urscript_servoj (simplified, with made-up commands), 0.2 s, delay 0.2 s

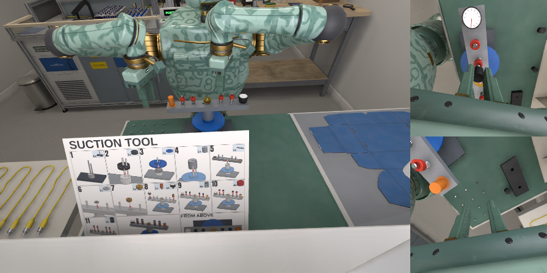R joints 132 51 -91 122 -107 121 -39, 420 -203 212, 0 -1 -100, 94 -34 0, 30. L joints 131 22 -85 117 -99 112 -49, 376 43 218, 0 0 -100, 94 -34 0, 17. Torso joints 195. Base. Camera 986 -5 577, -72 -2 -70, 2 100 -5
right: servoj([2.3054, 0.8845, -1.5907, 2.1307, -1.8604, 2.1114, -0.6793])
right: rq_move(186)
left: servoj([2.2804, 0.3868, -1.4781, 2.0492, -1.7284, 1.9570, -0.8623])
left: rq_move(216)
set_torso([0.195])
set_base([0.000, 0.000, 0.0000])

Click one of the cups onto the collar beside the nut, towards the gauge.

left: servoj([2.2592, 0.3866, -1.4892, 2.0663, -1.7441, 1.9368, -0.8416])
left: rq_move(234)
